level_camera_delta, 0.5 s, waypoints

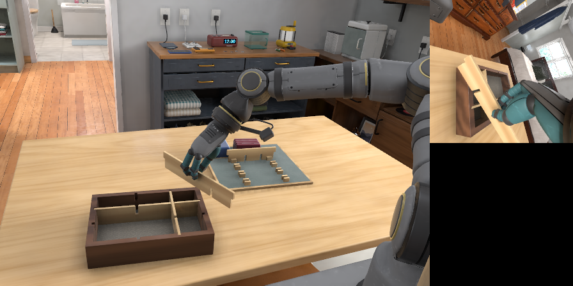R -16 386 652, -23 95 21, -70 -1 -72, 0, tips 13 33 104, 18 46 105, 3 46 105. Base. Camera 503, 3 43 90, 100 -6 0

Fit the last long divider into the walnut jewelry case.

R443509447500420500499t501513495i499491496m500495498 B500500500
